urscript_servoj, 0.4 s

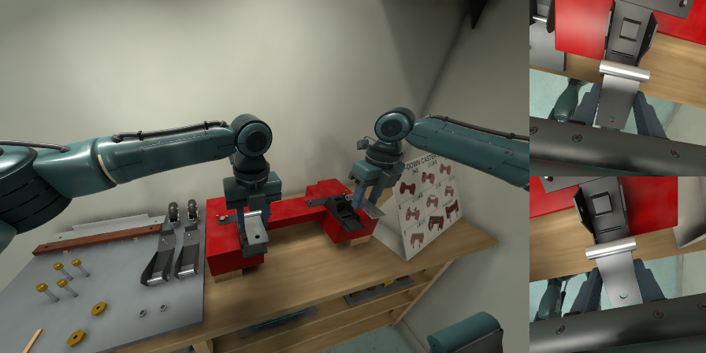R joints 109 76 -97 108 98 -99 32, 403 -381 219, 1 0 -100, 1 -100 0, 42. L joints 101 2 -87 85 100 -94 85, 405 -77 221, 0 1 -100, 1 -100 -1, 42. Torso joints 433. Base. Head -15 31. Camera 116 -24 524, 83 -23 -52, -27 -96 0
servoj([1.8980, 1.3231, -1.6897, 1.8890, 1.7044, -1.7225, 0.5592]) # right
rq_move(157) # right
servoj([1.7571, 0.0264, -1.5259, 1.4837, 1.7524, -1.6415, 1.4802]) # left
rq_move(157) # left
set_torso([0.433])
set_base([0.000, 0.000, 0.0000])
set_head([-0.2694, 0.5415])

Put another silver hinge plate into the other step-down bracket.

servoj([1.8277, 1.3636, -1.7024, 1.8945, 1.7298, -1.6155, 0.5329]) # right
rq_move(179) # right
servoj([1.6816, 0.0919, -1.5331, 1.5946, 1.6887, -1.5286, 1.5105]) # left
rq_move(179) # left
set_base([0.000, 0.000, -0.0001])
